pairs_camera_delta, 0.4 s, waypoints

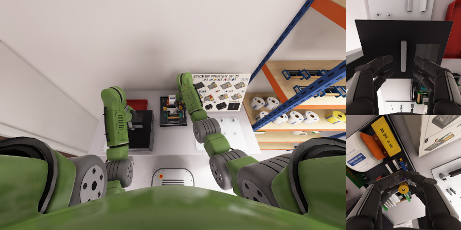R 66 -68 859, 0 50 87, 91 35 -20, 0, tips 18 -5 145, 18 6 145, -18 17 146, -18 -17 146. L -253 47 711, 0 50 87, 0 -87 50, 46, tips 18 31 147, 18 -31 146, -18 -31 147, -18 31 146. Base. Head 0 60. Camera 821, 0 -50 -87

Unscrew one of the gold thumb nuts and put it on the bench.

R: position x=-6 y=-1 z=+1 rotation rx=-0.1 ry=-8.8 rz=-15.4 thumb thumb_x=+0 thumb_y=+14 thumb_z=-7 index index_x=+0 index_y=-19 index_z=-11 middle middle_x=+0 middle_y=-20 middle_z=-9 ring ring_x=+0 ring_y=+21 ring_z=-9 | L: position x=+0 y=+0 z=+0 rotation rx=-0.1 ry=+0.0 rz=+0.0 grip=+1 thumb thumb_x=+0 thumb_y=+0 thumb_z=+0 index index_x=+0 index_y=-1 index_z=+0 middle middle_x=+0 middle_y=-1 middle_z=+0 ring ring_x=+0 ring_y=+0 ring_z=+0
